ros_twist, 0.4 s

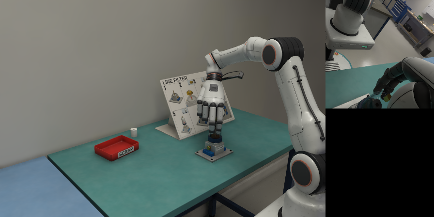R 525 -117 122, -1 3 -100, -60 80 3, 46, tips 22 33 176, 34 101 177, 9 101 177, -14 57 93, -30 55 84. Base. Camera -217 821 614, 71 -62 -33, -66 -76 0

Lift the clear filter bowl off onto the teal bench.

twist: {linear: {x: -0.004, y: 0.002, z: -0.001}, angular: {x: 0.00, y: 0.00, z: 1.25}}
gripper: {position: 0.026}
thumb: {thumb_x: 0.004, thumb_y: 0.051, thumb_z: -0.015}
index: {index_x: -0.002, index_y: -0.030, index_z: -0.006}
middle: {middle_x: -0.002, middle_y: -0.028, middle_z: -0.008}
ring: {ring_x: 0.000, ring_y: -0.001, ring_z: -0.013}
little: {little_x: 0.002, little_y: 0.003, little_z: -0.012}
cmd_vel: {linear: {x: 0.000, y: 0.000}, angular: {z: 0.000}}
